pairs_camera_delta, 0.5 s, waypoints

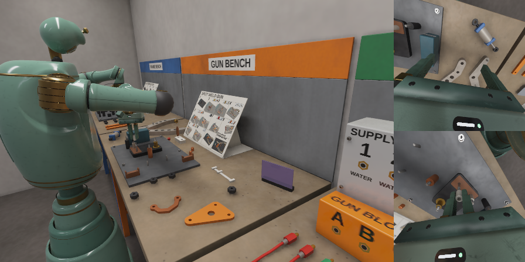R -303 27 1050, 6 95 30, -100 5 4, 14. L -437 -126 1285, 6 95 30, -48 -24 85, 110. Base. Camera 1287, -6 -95 -30

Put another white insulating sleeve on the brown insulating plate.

R: position x=+1 y=+7 z=+2 rotation rx=+0.1 ry=+0.1 rz=+0.0 grip=-14 | L: position x=+0 y=+0 z=+0 | base forward=+0 left=+0 turn_left=+0.0
